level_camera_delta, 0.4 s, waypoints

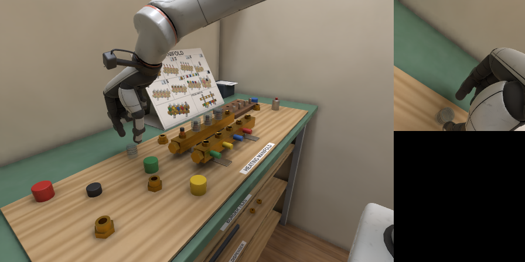R -188 239 529, 0 100 0, -79 0 61, 27, tips 21 33 176, 22 100 178, 9 62 105, -14 57 94, -31 55 84. Base. Camera 321, -1 41 91, 100 2 0

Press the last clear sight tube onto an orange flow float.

R501504501500500500499t500500500i500499500m500500500r500500500l500500500 B500500500
